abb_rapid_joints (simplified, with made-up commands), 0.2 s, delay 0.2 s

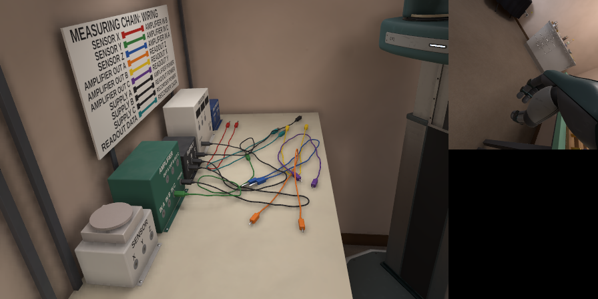R joints -66 69 118 -45 -13, 231 405 76, 13 -3 -99, 24 97 0, 27, tips 15 26 124, 24 68 125, 7 68 125. Torso joints 848. Base. Camera 816 674 567, -25 -86 -44, -94 32 -9
MoveAbsJ [-66.1,68.6,118.2,-44.6,-12.8], v10, fine, tool0;
g_MoveTo 27.4;
Set_thumb [15.1,25.6,124.1];
Set_index [23.7,68.0,125.5];
Set_middle [6.5,67.9,124.9];
Set_torso [848.1];
Set_base [0.0,0.0,0.0];

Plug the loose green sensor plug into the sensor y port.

MoveAbsJ [-54.2,68.9,131.4,-58.1,-12.9], v400, fine, tool0;
Set_thumb [15.2,25.4,124.2];
Set_index [23.7,67.5,125.5];
